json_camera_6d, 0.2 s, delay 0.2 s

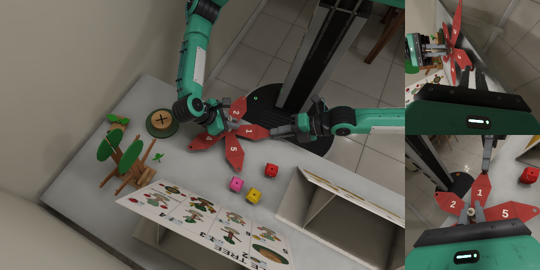R 107 -39 953, 71 17 68, 22 87 -45, 13. L 247 -6 961, -81 17 56, 57 43 70, 15. Base. Camera 888, 1 -45 -89
{"right": {"position": [0.107, -0.039, 0.953], "rotation": [0.667, -0.468, -0.580, 0.220, 0.867, -0.447], "gripper": 0.013}, "left": {"position": [0.247, -0.006, 0.961], "rotation": [0.120, -0.884, 0.451, 0.570, 0.434, 0.698], "gripper": 0.015}, "base": [0.000, 0.000, 0.000]}

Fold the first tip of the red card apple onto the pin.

{"right": {"position": [0.107, -0.037, 0.957], "rotation": [0.666, -0.468, -0.580, 0.220, 0.867, -0.447], "gripper": 0.000}, "left": {"position": [0.225, -0.011, 0.959], "rotation": [0.120, -0.884, 0.451, 0.571, 0.433, 0.697], "gripper": 0.015}, "base": [0.000, 0.000, 0.000]}
